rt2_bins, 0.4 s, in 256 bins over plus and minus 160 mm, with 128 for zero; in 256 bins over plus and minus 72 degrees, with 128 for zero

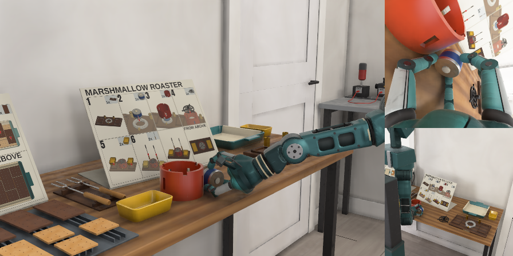R 466 202 32, 94 -3 -34, 14 -87 47, 52, tips 0 -34 153, 29 17 153, -30 17 153. Base. Camera -350 1051 408, 72 -67 -20, -68 -73 0

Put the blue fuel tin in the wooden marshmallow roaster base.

0 128 128 128 128 128 128 195 128 136 124 118 123 123 138 123 123 128 128 128
